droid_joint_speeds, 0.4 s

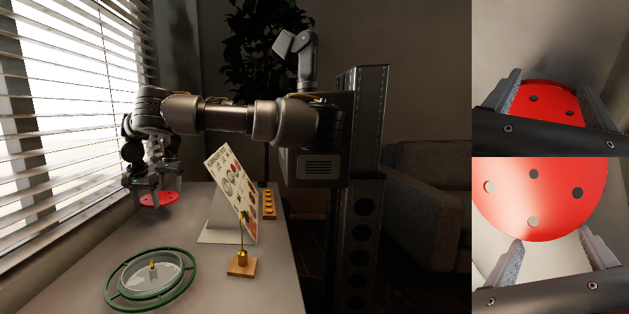R joints 101 8 -112 76 -63 17 80, 598 -54 90, 3 17 -99, 99 -15 0, 70. L joints 98 10 -109 67 -70 21 51, 620 99 90, -3 -16 -99, 99 -14 0, 71. Torso joints 582. Base. Camera 194 803 410, 13 -97 -20, -99 -12 -3

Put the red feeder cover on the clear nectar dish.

[0.00, 0.00, 0.00, 0.00, 0.00, 0.00, 0.00, 0.36, 0.00, 0.00, 0.00, 0.00, 0.00, 0.00, 0.00, 0.36, 0.000, 0.000, 0.000, 0.019]
